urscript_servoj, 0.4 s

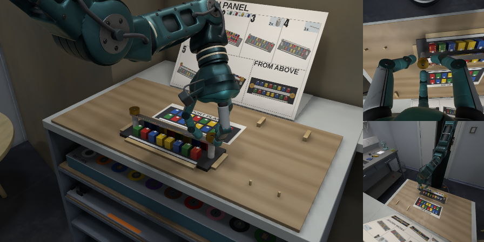R joints 32 35 56 -36 -110 -65, 426 -291 78, 0 0 -100, 90 45 0, 37, tips 0 -27 152, 24 14 152, -23 14 152. Torso joints 827. Base. Camera -177 -289 464, 86 9 -51, 10 -99 0
servoj([0.5643, 0.6044, 0.9779, -0.6260, -1.9193, -1.1430])
rq_move(190)
set_thumb([0.000, -0.027, 0.152])
set_index([0.024, 0.014, 0.152])
set_middle([-0.023, 0.014, 0.152])
set_torso([0.827])
set_base([0.000, 0.000, 0.0000])

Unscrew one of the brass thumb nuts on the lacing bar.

servoj([0.5773, 0.6561, 0.8797, -0.5662, -1.9801, -0.9679])
set_thumb([0.000, -0.027, 0.153])
set_middle([-0.024, 0.014, 0.152])
set_base([0.000, 0.000, 0.0005])
